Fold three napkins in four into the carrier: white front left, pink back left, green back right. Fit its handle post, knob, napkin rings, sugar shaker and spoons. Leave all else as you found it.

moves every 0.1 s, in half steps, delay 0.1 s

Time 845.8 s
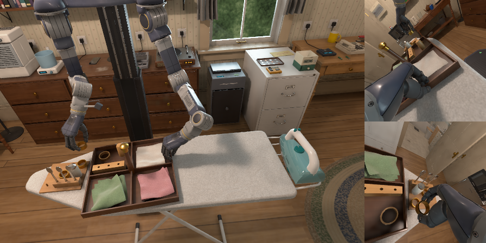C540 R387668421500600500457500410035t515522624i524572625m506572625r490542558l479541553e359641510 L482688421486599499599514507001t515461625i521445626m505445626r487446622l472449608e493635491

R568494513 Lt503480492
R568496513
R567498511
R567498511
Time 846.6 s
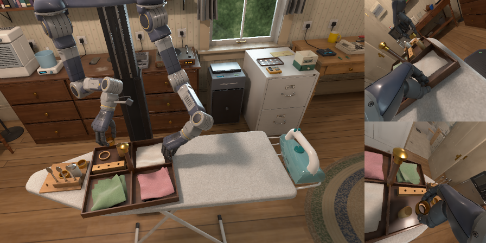C540 R417668425500600500457500410035t515522624i524572625m506572625r490542559l479541553e369641496 L482688421486599499599514507001t516461625i521445626m505445626r487446622l472449608e493635491

R523512504
R509506502
R500500502
hold
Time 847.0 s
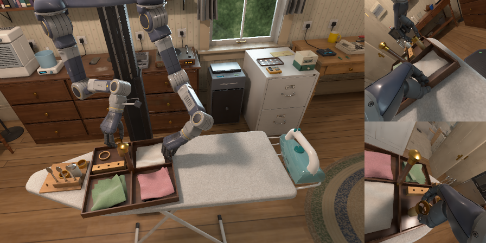C540 R423671426500600500457500410035t515522624i524572625m506572625r490542559l479541553e372641493 L482688421486599499599514507001t516460625i521445626m505445626r487446622l472449608e493635491

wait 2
R498502502
R497506505
R497512507
R497518505
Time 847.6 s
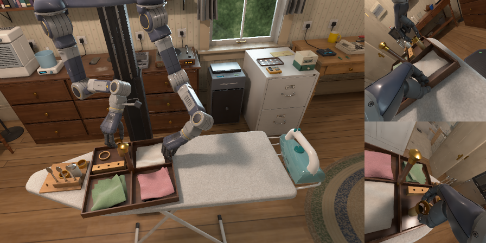C540 R423672426500600500457500410035t515522624i524572625m506572625r490542559l479541553e371641493 L482688421486599499599514507001t516460625i521445626m505445626r487446622l472449608e493635491

R498520502
R498520502
R498518502
R496518503
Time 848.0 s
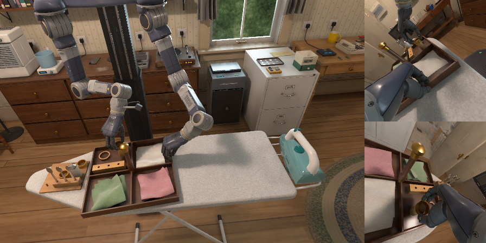C540 R423676426500600500457500410035t515522624i524572625m506572625r490542559l479541553e370641494 L482688421486599499599514507001t516460625i521445626m505445626r487446622l472449608e493635491

R498518500
R498518500
R498518502
R496518503
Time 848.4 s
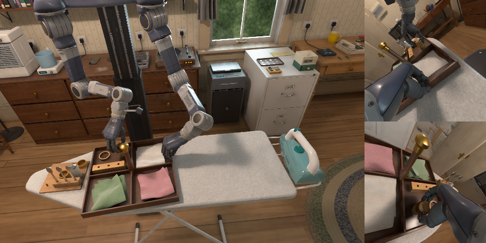C540 R423681426500600500457500410035t515522624i524572625m506572625r490542559l479541553e370641495 L482688421486599499599514507001t516460625i521445626m505445626r487446622l472449608e493635491

R496520503
R498520502
R498520502
R498518502
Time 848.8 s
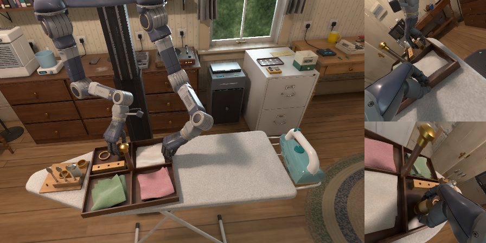C540 R423685426500600500457500410035t515522624i524572625m506572625r490542559l479541553e369641495 L482688421486599499599514507001t516460625i521445626m505445626r487446622l472449608e493635491

R498514502
R498510502
hold
Rt501506499i499498499m500497499r500499500
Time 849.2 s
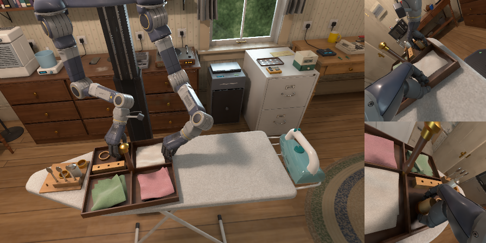C540 R423689426500600500457500410035t515522624i524572625m506572625r490542559l479541553e369641496 L482688421486599499599514507001t516460625i521445626m505445626r487446622l472449608e493635491

hold
hold
R498500500t500503500i500499500m500498500
Rt499500500i501500500m500500501r500501500
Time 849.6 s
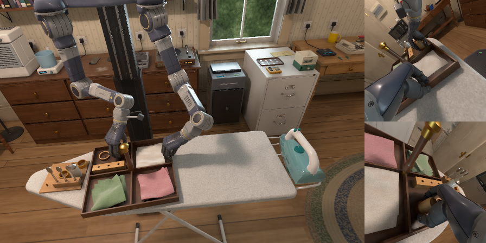C540 R423689427500600500457500410035t515522624i523572625m506572625r490542559l479541553e369641496 L482688421486599499599514507001t516461625i521445626m505445626r487446622l472449608e493635491

Rt500498500i500501500m500502500
Rt500497500i500503501m500503500
Rt500496499i500504500m500504499
Rt500495500i500505500m500505500r500499501l500500501
Rt500497500r500498503l500500502
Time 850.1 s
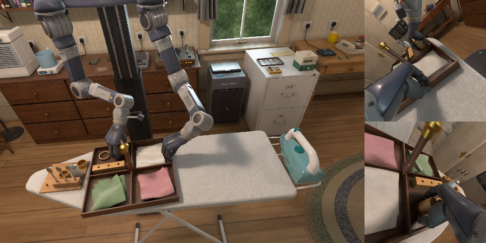C540 R423689426500600500457500410042t515518624i524575626m506575625r490542559l479541553e369641496 L482688421486599499599514507001t516460625i521445626m505445626r487446622l472449608e493635491

Rr500499504l500500503
Rr500499505l500500503
Rr500499504
Rr500500502l500500502 Li499515494m499504498
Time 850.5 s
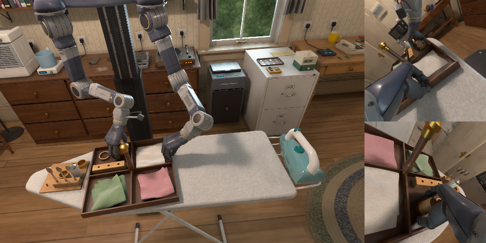C540 R423689426500600500457500410048t515515624i524578625m506578626r490541563l478541556e369641496 L482688421486599499599514507001t516460625i521445626m505445626r487446622l472449608e493635491

Rr500500502
Rl501498502
hold
Rl500499501
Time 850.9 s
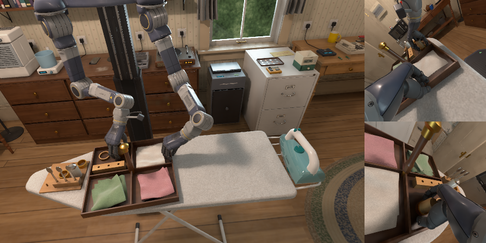C540 R423689426500600500457500410048t515515624i524578625m506578626r491540566l479540559e369641496 L482688421486599499599514507001t516461625i522445626m503445626r487446622l472449608e493635491

R498490502
R496476503
R496458503
R496442503
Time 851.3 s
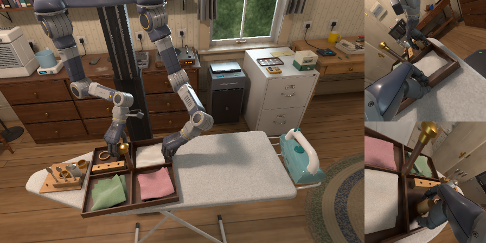C540 R423685426500600500457500410048t515515624i524578625m506578626r491540566l478539559e369641496 L482688421486599499599514507001t516460625i522445626m503445626r487446622l472449608e493635491

R496432501
R494432501500502500500
R485448499497506496500
R470476494495514493500
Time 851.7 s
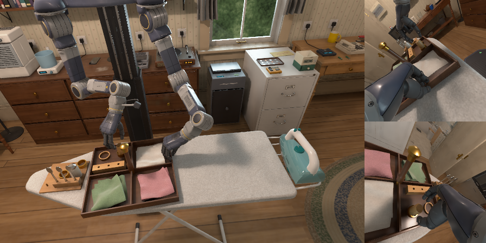C540 R422671426501600499456500410048t515515624i524578625m506578626r491540566l478539559e370641494 L482688421486599499599514507001t516460625i522445626m503445626r487446622l472449608e493635491

R449496488494520489500
R429502483493520487500
R416502480492520489500
R414502476492520489500
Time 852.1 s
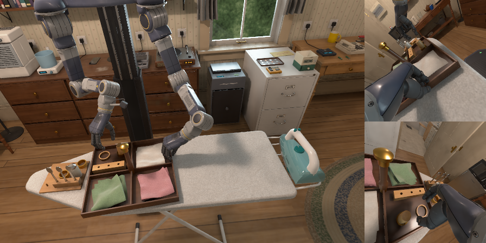C540 R410670423508599494444500417048t515515624i524578625m506578626r491540566l478539559e366642499 L482688421486599499599514507001t516460625i522445626m503445626r487446622l472449608e493635491

R414504476492520489500
R416506476492518491500
R420508475493516493500
R424512474493514493500
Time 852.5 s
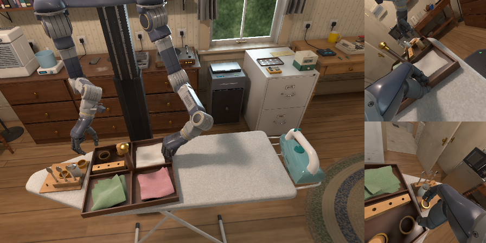C540 R392671416515598487433500426048t515515624i524578625m506578626r491540566l478539559e361642506 L482688421486599499599514507001t516460625i522445626m503445626r487446622l472449608e493635491

R439522479493512493500
R465532487493510495500
R485538495495508497500
R494540499
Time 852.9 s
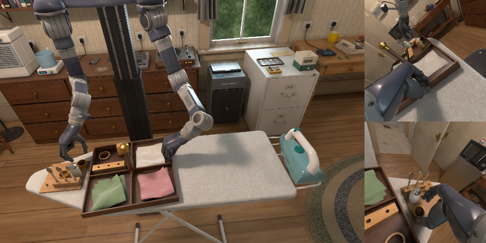C540 R381677411518597481427500432048t515515624i524578625m506578626r491540566l478539559e360641511 L482688421486599499599514507001t516461625i522445626m503445626r487446622l472449608e493635491

R498530502
R498514502 Lt501480492
hold
hold
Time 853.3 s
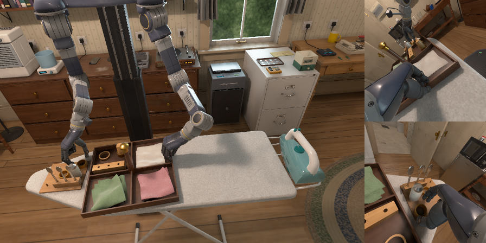C540 R381682411518596481426500433048t515515624i524578625m506578626r491540566l478539559e359641512 L482688421486599499599514507001t516461625i522445626m503445626r487446622l472449608e493635491

hold
R501502504
R501506504
R500510502
R500510502
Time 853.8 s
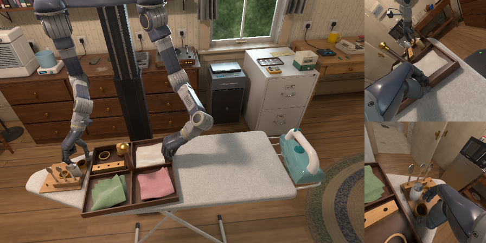C540 R381683412518597481426500433048t515515624i524578625m506578626r491540566l478539559e359641512 L482688421486599499599514507001t515460625i522445626m503445626r487446622l472449608e493635491

R500512502
R498514502
R498514502
R498512502
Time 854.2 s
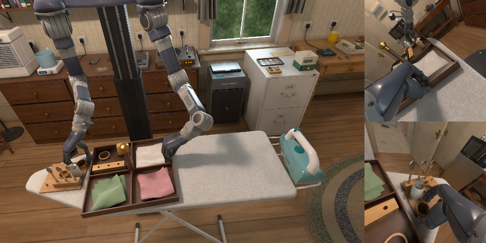C540 R381686412518597481426500433048t515515624i524578625m506578626r491540566l478539559e359641512 L482688421486599499599514507001t515460625i522445626m503445626r487446622l472449608e493635491

R500510502
R500508502
hold
hold
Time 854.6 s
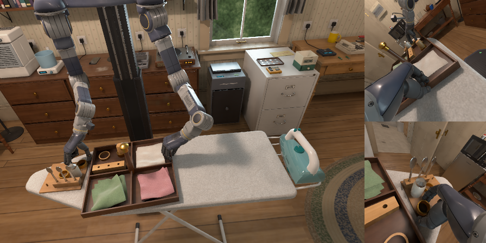C540 R382689412518596481426500433048t515515624i524578625m506578626r491540566l478539559e359641512 L482688421486599499599514507001t515460625i522445626m503445626r487446622l472449608e493635491

hold
Rt500505500i500495500m500495500
hold
Rt500505500m500495500
Rt500505500i500495500m500495500
Rt500503499i500499500m500498499l501500500
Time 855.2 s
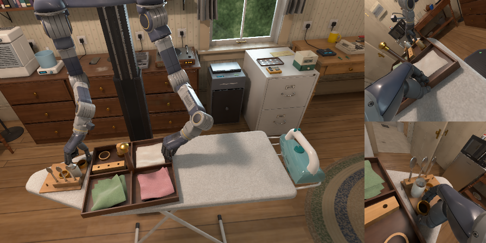C540 R382689412518596481426500433038t515520625i524574625m506573626r491540566l478539559e359641512 L482688421486599499599514507001t515460625i522445626m503445626r487446622l472449608e493635491

Rt501510498i499496499m500495498r499500498l501500499
Rt501518495i499492498m500492497r500500497l501500497
Rt501520495i499490498m500491497
Ri499490498m500490497r500500497
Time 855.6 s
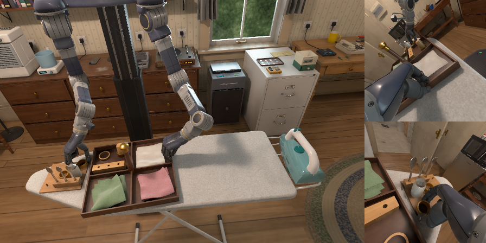C540 R382689412518596481426500433034t515523624i523572625m506572625r490540564l479539558e359641512 L482688421486599499599514507001t515460625i522445626m503445626r487446622l472449608e493635491

Rr500500497l500500498
Rt502517496l500500498
Ri499491498r500500497l501501498
Rt502516497m499492498r500500497l501501498
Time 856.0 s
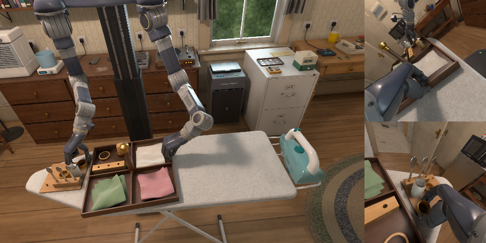C540 R382689412518596481426500433034t515523624i524572625m507571625r490540561l479539555e359641512 L482688421486599499599514507001t515460625i522445626m503445626r487446622l472449608e493635491

Ri499492499l500501498
Rt501515497r500501497l500500498
Rt501514497i499493499m500493498l500500498
Rt500512498m500494499l500501498
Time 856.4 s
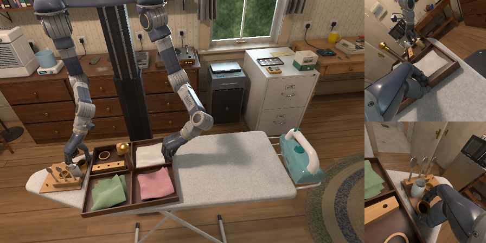C540 R382689412518596481426500433034t515523624i523572625m506571625r491541558l479540553e359641512 L482688421486599499599514507001t515460625i522445626m503445626r487446622l472449608e493635491

Rt500511498i500494499r499501499
Rt500510498i500495499m500495499
R498490502t500509498i500496499m500496499r499501499
R499474504t500508499r500502499
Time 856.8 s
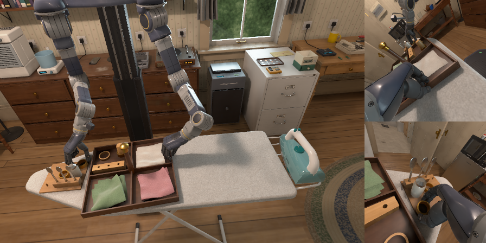C540 R382688412518597481426500433034t515522624i524572625m506571625r490542557l478541551e359641512 L482688421486599499599514507001t515460625i522445626m503445626r487446622l472449608e493635491

R502456508500498500500t500507499m501497499
R506442511500496500500
R520438517500494500500
R541442522500492500500
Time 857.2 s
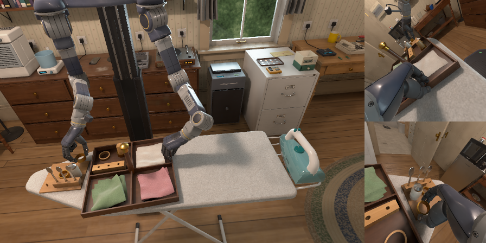C540 R383678413518596481427500432035t515521624i524571625m507572625r490543556l478541551e359641512 L482688421486599499599514507001t515461625i522445626m503445626r487446622l472449608e493635491

R556454526500490500500
R560470525500490500500t501508499
R562482524500490500500
R566488524500488500500
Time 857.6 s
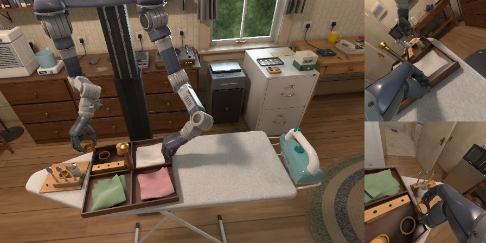C540 R395669419519597482432500427035t515521624i524571625m507572625r490543556l478541551e359641510 L482688421486599499599514507001t515460625i522445626m503445626r487446622l472449608e493635491

R570490525500488500500
R572492524500488500500
R571498521500490500500
R567504519502492500500t502508499i499497500
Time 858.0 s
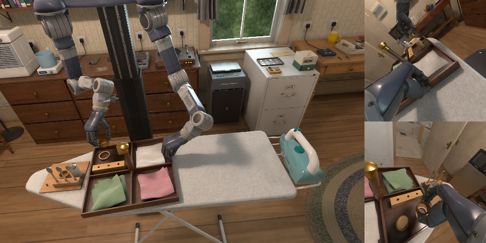C540 R411668424520597484439499421035t515522625i524571625m507572625r490543556l478541551e360642505 L482688421486599499599514507001t515460625i522445626m503445626r487446622l472449608e493635491

R556510515502494500500m499497499 Li498516493m501504498
R541518510r500500501
R524518506t500506499l500500501
R507508503m500497499r500499501
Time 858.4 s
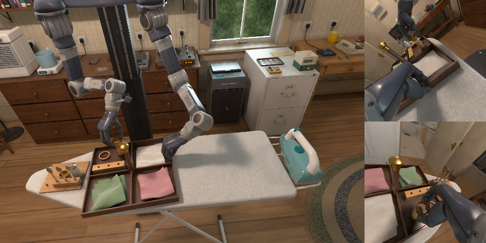C540 R422671426520597485442500419035t516522625i523572626m506572625r490543556l478541551e364642500 L482688421486599499599514507001t515460625i521445626m504445626r487446622l472449608e493635491

R500500502t500505499
Ri500497499r500499501l501500501
Rm500498499
R498500502
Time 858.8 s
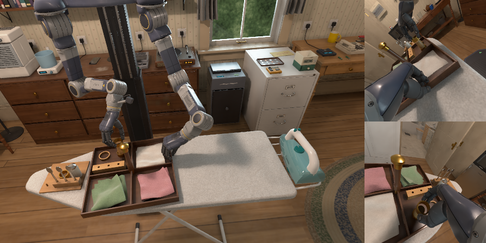C540 R423671427521597485442500419035t516521625i524572625m506571625r490542557l478541552e365642499 L482688421486599499599514507001t515460625i521445626m504445626r487446622l472449608e493635491

R500502502t500508498i500496499m500497499
R500508502t500510498m500496499r500501499
R500512502t500511498i499495499m500495499l500500499
R498514502t501512498i499494499m500494499r499501498
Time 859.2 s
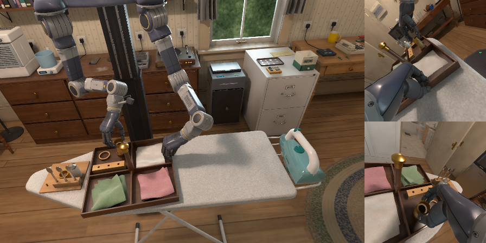C540 R423673426521597485442500419035t515522624i524572625m506572625r490542558l479541552e365642499 L482688421486599499599514507001t515460625i521445626m504445626r487446622l472449608e493635491

R498516502
R498516502t501513498i499493499
R498516502t501512498
R496516503t501511498i499494499
